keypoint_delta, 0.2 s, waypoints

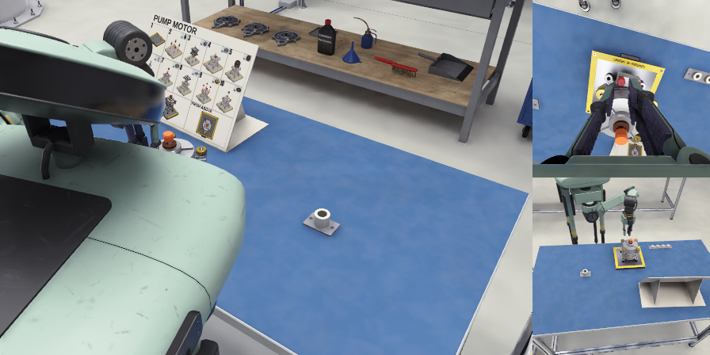R -250 604 869, 0 100 1, -93 0 38, 22. Base. Camera 796, 0 61 79, 100 0 0

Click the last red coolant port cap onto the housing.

R502481490508500496492501503 B500500500
